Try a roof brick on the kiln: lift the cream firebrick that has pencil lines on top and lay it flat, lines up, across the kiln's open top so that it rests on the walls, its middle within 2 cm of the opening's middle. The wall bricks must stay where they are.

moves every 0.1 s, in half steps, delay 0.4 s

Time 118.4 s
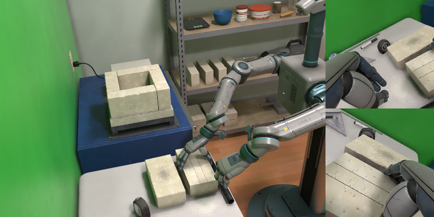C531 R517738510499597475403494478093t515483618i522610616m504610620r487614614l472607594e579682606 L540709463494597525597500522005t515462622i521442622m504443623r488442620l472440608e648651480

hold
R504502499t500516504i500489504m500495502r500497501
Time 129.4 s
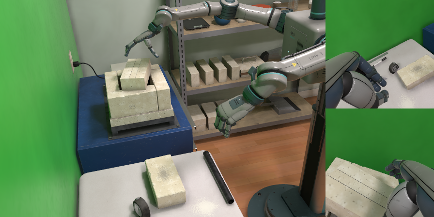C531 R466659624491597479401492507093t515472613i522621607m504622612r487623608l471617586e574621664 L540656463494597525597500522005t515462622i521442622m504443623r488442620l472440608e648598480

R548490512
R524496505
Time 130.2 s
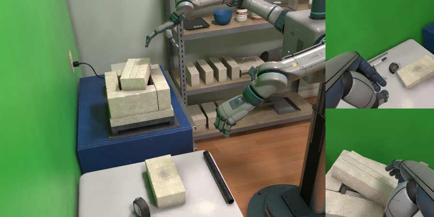C531 R489652629491597479401493507093t515471613i522621607m504622612r487623608l471617586e590614688 L540656462494597525597500522005t515462622i521442622m504443623r488442620l472440608e648598480

hold
hold
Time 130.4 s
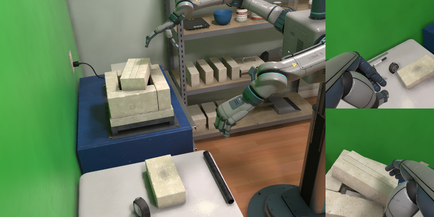C531 R489652629492597479401493507093t515471613i522621607m504622612r487623608l471617586e590613688 L540656463494597525597500522005t515462622i521442622m504443623r488442620l472440608e648598480

hold
hold
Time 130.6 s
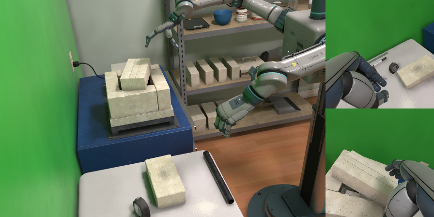C531 R489652629492597479401493507093t515471613i522621607m504622612r487623608l471617586e590613688 L540656463494597525597500522005t515462622i521442622m504443623r488442620l472440608e648598480

hold
hold
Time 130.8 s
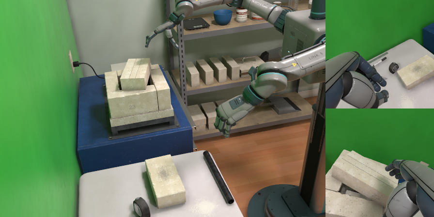C531 R489652629492597479400493507093t515471613i522621607m504622612r487623608l471617586e590613688 L540656463494597525597500522005t515462622i521442622m504443623r488442620l472440608e648598480

hold
hold
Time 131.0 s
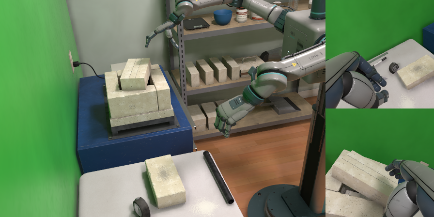C531 R489652629492597479400493507093t515471613i522621607m504622612r487623608l471617586e590613688 L540656463494597525597500522005t515462622i521442622m504443623r488442620l472440608e648598480

hold
hold
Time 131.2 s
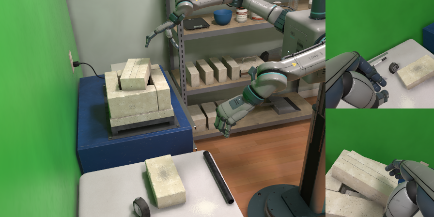C531 R489652629492597479400493507093t515471613i522621607m504622612r487623608l471617586e590613688 L540656463494597525597500522005t515462622i521442622m504443623r488442620l472440608e648598480

hold
hold
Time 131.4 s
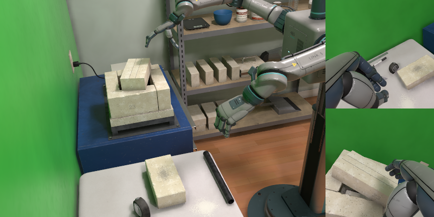C531 R489652629492597479400493507093t515472613i522621607m504622612r487623608l471617586e590613688 L540656463494597525597500522005t515462622i521442622m504443623r488442620l472440608e648598480

done
